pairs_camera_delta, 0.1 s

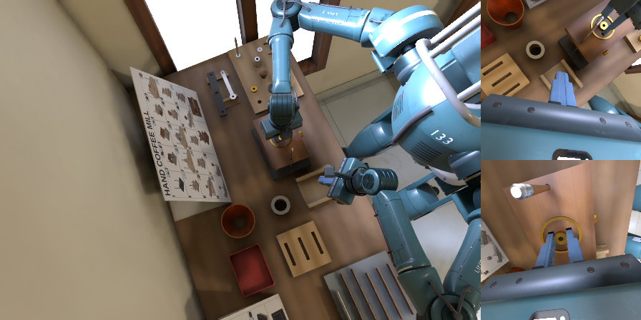R 124 -73 1200, 9 31 95, 93 -37 4, 21. L 227 56 1073, -41 3 91, 44 -87 23, 0. Base. Camera 1241, -9 -30 -95

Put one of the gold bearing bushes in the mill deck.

R: position x=+0 y=+0 z=+0 rotation rx=-0.1 ry=+0.0 rz=+0.0 grip=+15 | L: position x=+0 y=+0 z=+0 grip=+1 | base forward=+0 left=+0 turn_left=+0.0
